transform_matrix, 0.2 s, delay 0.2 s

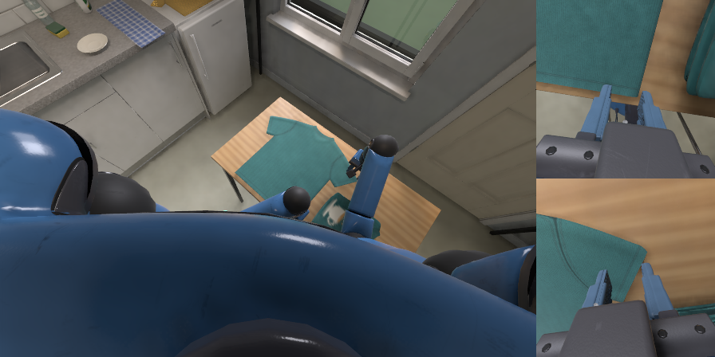R 467 -274 904, 6 -3 -100, -51 -86 0, 40. L 248 -45 903, 6 -4 -100, -51 -86 0, 36. Base. Camera 85 12 1638, 36 8 -93, 21 -98 0
right matrix: 0.857 -0.511 0.059 0.467 -0.510 -0.859 -0.033 -0.274 0.067 -0.002 -0.998 0.904; gripper: 0.040
left matrix: 0.858 -0.510 0.059 0.248 -0.508 -0.860 -0.039 -0.045 0.071 0.004 -0.997 0.903; gripper: 0.036
base: 0.000 0.000 0.000

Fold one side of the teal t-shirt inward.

right matrix: 0.857 -0.511 0.059 0.467 -0.510 -0.859 -0.033 -0.274 0.068 -0.002 -0.998 0.893
left matrix: 0.858 -0.510 0.059 0.247 -0.508 -0.860 -0.040 -0.045 0.071 0.004 -0.997 0.892
